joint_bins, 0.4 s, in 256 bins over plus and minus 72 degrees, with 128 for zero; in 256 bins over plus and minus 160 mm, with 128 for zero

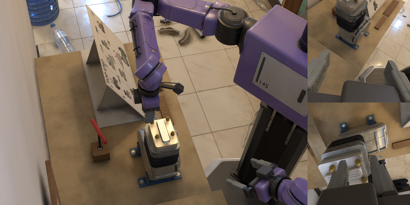R joints 88 76 99 124 54 118 -133, 412 -288 341, 0 0 -100, -62 -79 0, 38. L joints 103 65 71 124 -29 -52 -48, 394 64 365, -10 -80 -59, -99 13 0, 94. Torso joints 837. Base. Camera 1100 268 1592, -47 -37 -80, -66 75 5

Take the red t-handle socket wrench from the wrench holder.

128 131 127 118 127 126 139 104 128 128 128 128 128 128 128 255 128 128 128 128
